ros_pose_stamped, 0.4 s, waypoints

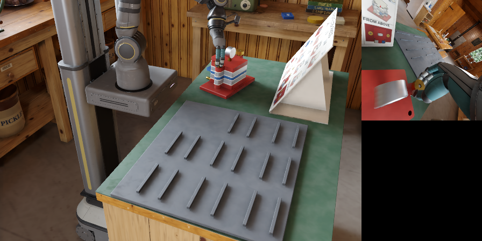R 397 47 123, 0 0 -100, 34 -94 0, 23, tips 13 22 104, 19 57 105, 4 58 105. Base. Camera 728 -1112 657, -32 77 -55, 92 38 -1
pose: {position: {x: 0.3968, y: 0.0470, z: 0.1233}, orientation: {x: 0.985, y: 0.173, z: 0.002, w: 0.001}}
gripper: {position: 0.0229}
thumb: {thumb_x: 0.0128, thumb_y: 0.0223, thumb_z: 0.1040}
index: {index_x: 0.0192, index_y: 0.0572, index_z: 0.1049}
middle: {middle_x: 0.0037, middle_y: 0.0583, middle_z: 0.1052}
base: {forward: 0.0000, left: 0.0000, turn_left: 0.000}

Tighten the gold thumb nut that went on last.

pose: {position: {x: 0.3955, y: 0.0463, z: 0.1229}, orientation: {x: 0.990, y: 0.143, z: 0.001, w: 0.000}}
gripper: {position: 0.0077}
thumb: {thumb_x: 0.0198, thumb_y: 0.0494, thumb_z: 0.0930}
index: {index_x: 0.0169, index_y: 0.0398, index_z: 0.0988}
middle: {middle_x: 0.0041, middle_y: 0.0480, middle_z: 0.1014}
